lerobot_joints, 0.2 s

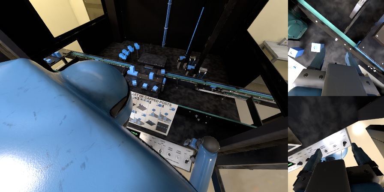R joints -25 0 115 -1 -110 10, 406 -67 113, 8 3 -100, 26 -97 0, 94. L joints 79 17 100 8 -96 -18, 205 720 168, 20 33 -92, 86 -51 1, 64. Torso joints 686. Base. Head 51 53. Camera 77 58 854, 38 47 -80, 77 -63 0
{"right_j1.pos": -24.8, "right_j2.pos": -0.3, "right_j3.pos": 114.9, "right_j4.pos": -0.7, "right_j5.pos": -109.6, "right_j6.pos": 9.6, "right_grip.pos": 100, "left_j1.pos": 79.4, "left_j2.pos": 16.6, "left_j3.pos": 100.3, "left_j4.pos": 7.9, "left_j5.pos": -95.8, "left_j6.pos": -18.0, "left_grip.pos": 68, "t1.pos": 686.4, "forward.pos": 0.0, "left.pos": 0.0, "turn_left.pos": 0.0, "pan.pos": 50.7, "tilt.pos": 52.9}

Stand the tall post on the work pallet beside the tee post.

{"right_j1.pos": -24.9, "right_j2.pos": -0.3, "right_j3.pos": 114.8, "right_j4.pos": -0.7, "right_j5.pos": -109.6, "right_j6.pos": 9.6, "right_grip.pos": 100, "left_j1.pos": 84.1, "left_j2.pos": 18.6, "left_j3.pos": 93.4, "left_j4.pos": 8.3, "left_j5.pos": -92.6, "left_j6.pos": -21.7, "left_grip.pos": 68, "t1.pos": 686.4, "forward.pos": 0.0, "left.pos": -0.1, "turn_left.pos": 0.0, "pan.pos": 50.6, "tilt.pos": 52.9}
